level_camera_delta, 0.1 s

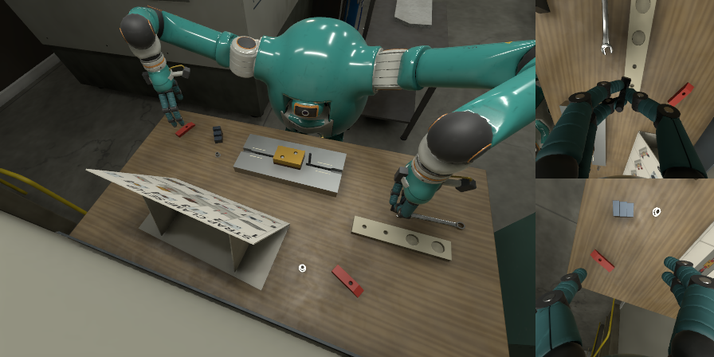R -334 496 601, 0 100 0, 14 0 -99, 108, tips 0 -63 146, 12 61 147, -12 62 147. L 250 510 242, 3 100 6, -30 6 -95, 0, tips 0 7 145, 12 -9 147, -12 -3 145. Base. Camera 660, -8 84 54, 100 9 0

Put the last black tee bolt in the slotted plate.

R500500500500500500501t500500500i500500500m500500500 L449499535504501499500t500494497i500508497m500501500 B500500500
